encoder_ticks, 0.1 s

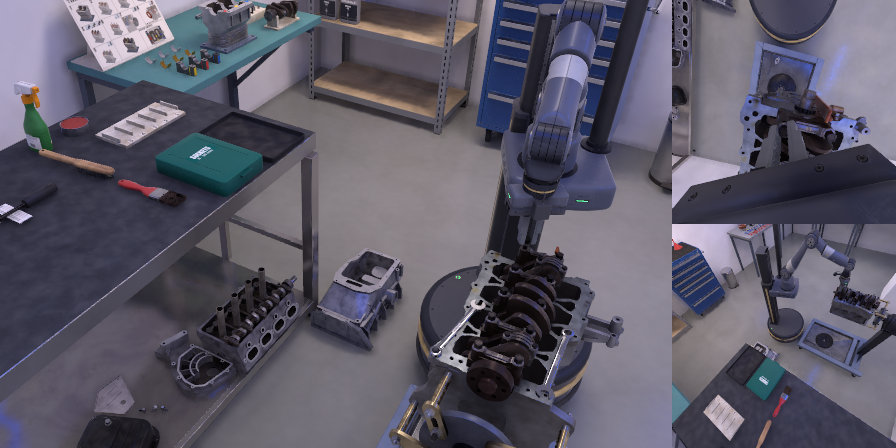R joints 13 41 66 0 73 -24, 575 -121 1028, 0 0 -100, -19 98 0, 13. Torso joints 530. Base. Camera 1714 -376 1864, -80 -10 -60, -14 99 2
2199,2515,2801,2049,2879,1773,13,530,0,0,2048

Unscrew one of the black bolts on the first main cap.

2200,2513,2800,2051,2879,1465,0,530,0,0,2048
